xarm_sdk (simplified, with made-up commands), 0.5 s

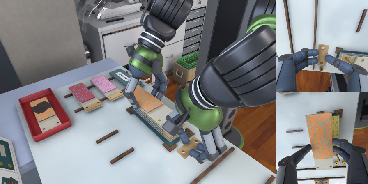R 497 141 115, 0 0 -100, -100 -1 0, 53, tips 0 -35 145, 12 35 146, -12 35 147. L 515 316 100, 0 3 -100, 1 -100 -3, 14, tips 0 15 129, 12 -16 131, -12 -16 131. Base. Camera 749 465 446, -46 -66 -60, -81 59 -3
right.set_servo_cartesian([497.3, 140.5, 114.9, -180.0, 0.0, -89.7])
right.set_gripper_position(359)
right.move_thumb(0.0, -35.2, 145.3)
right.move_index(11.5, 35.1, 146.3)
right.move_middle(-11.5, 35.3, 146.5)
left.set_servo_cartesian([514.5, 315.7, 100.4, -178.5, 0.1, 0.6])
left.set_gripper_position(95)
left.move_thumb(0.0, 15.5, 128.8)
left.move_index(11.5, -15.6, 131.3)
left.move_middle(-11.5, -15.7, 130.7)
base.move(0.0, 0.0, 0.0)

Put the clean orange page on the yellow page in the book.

right.set_servo_cartesian([461.6, 140.7, 111.8, -180.2, -0.1, -89.4])
right.set_gripper_position(261)
right.move_thumb(0.0, -28.3, 144.5)
right.move_index(11.5, 30.5, 146.2)
right.move_middle(-11.5, 30.7, 146.4)
left.set_servo_cartesian([514.6, 315.6, 100.4, -178.5, 0.1, 0.6])
left.set_gripper_position(0)
left.move_thumb(0.0, 11.7, 126.8)
left.move_index(11.5, -13.6, 130.7)
left.move_middle(-11.5, -12.6, 128.9)
base.move(0.1, -0.1, 0.0)
